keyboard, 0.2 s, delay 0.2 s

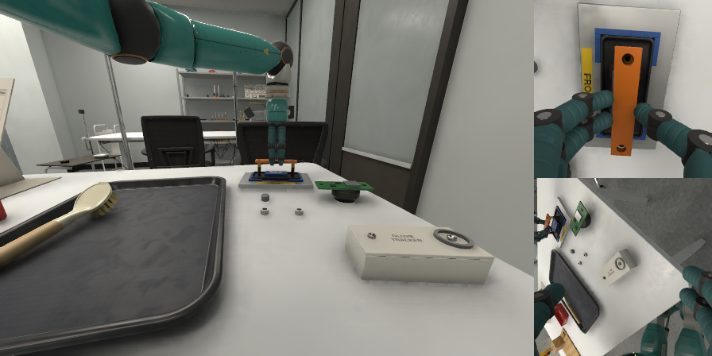R 369 -37 128, -47 77 44, 56 64 -52, 109, tips 0 -64 145, 12 63 146, -12 62 147. L 26 103 517, 0 100 0, 5 0 100, 18, tips 0 19 145, 12 -16 146, -12 -16 146. Base. Head 22 17. Camera 923, 0 29 96, 100 0 0

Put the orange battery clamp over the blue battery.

L> d1 f1 x14
